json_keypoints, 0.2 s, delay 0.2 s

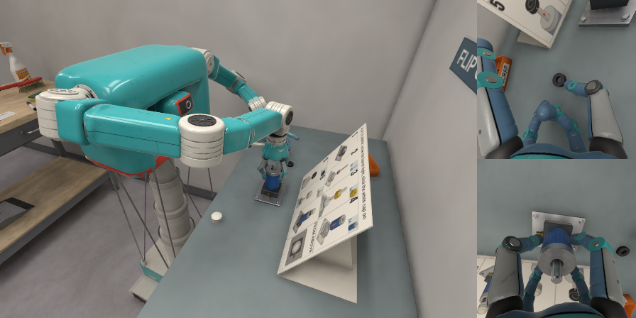R 426 80 952, 1 0 -100, 54 84 1, 57, tips 0 -35 123, 35 0 124, 0 35 123, -35 0 123. L 400 290 909, 69 -30 -66, -38 -93 2, 36, tips 0 25 123, 98 0 106, 0 -25 123, 17 0 79. Base. Camera 611 -556 1481, -36 73 -58, 90 44 0
{"right": {"points": [424.7, 80.1, 1072.4, 405.4, 47.7, 952.1, 446.7, 112.9, 952.7], "thumb": [0.0, -35.2, 123.0], "index": [34.7, 0.0, 123.5], "middle": [0.0, 35.4, 122.8], "ring": [-34.7, 0.0, 123.2]}, "left": {"points": [316.8, 325.8, 987.9, 389.1, 264.1, 909.4, 410.5, 316.2, 908.3], "thumb": [0.0, 24.6, 122.7], "index": [98.4, 0.0, 106.1], "middle": [0.0, -25.1, 123.0], "ring": [17.2, 0.0, 79.1]}, "base": [0.0, 0.0, 0.000]}

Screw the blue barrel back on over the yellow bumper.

{"right": {"points": [424.0, 80.2, 1072.2, 407.4, 52.6, 952.0, 443.1, 108.0, 952.4], "thumb": [0.0, -28.2, 123.0], "index": [29.2, 0.0, 123.5], "middle": [0.0, 29.9, 122.8], "ring": [-28.2, 0.0, 123.2]}, "left": {"points": [316.9, 325.8, 987.8, 389.1, 263.9, 909.4, 410.6, 316.4, 908.3], "thumb": [0.0, 24.6, 122.8], "index": [98.3, 0.0, 105.8], "middle": [0.0, -25.2, 122.9], "ring": [17.1, 0.0, 79.7]}, "base": [0.2, 0.0, 0.000]}
